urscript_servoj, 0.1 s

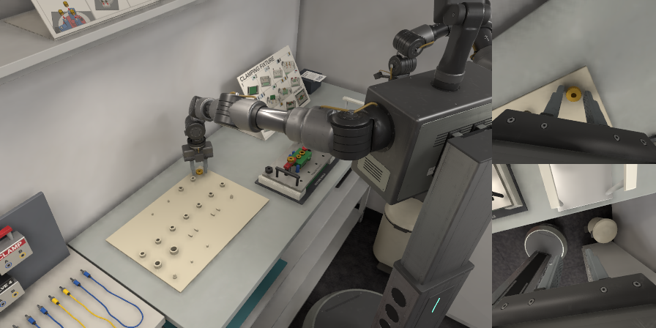R joints 108 37 -116 127 -70 3 -33, 427 -252 201, 0 0 -100, 50 -87 0, 44. L joints 80 30 -124 36 -58 25 -85, 621 483 24, 0 0 -100, -18 -98 0, 37. Torso joints 852. Base. Camera -552 832 1043, 70 -33 -63, -43 -90 0
servoj([1.8901, 0.6504, -2.0225, 2.2145, -1.2202, 0.0543, -0.5775]) # right
rq_move(153) # right
servoj([1.3992, 0.5236, -2.1687, 0.6220, -1.0096, 0.4365, -1.4765]) # left
rq_move(169) # left
set_torso([0.852])
set_base([0.000, 0.000, 0.0000])

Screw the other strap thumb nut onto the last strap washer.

servoj([1.3989, 0.5221, -2.1699, 0.6193, -1.0096, 0.4387, -1.4769]) # left
rq_move(255) # left
set_base([0.000, 0.000, 0.0002])
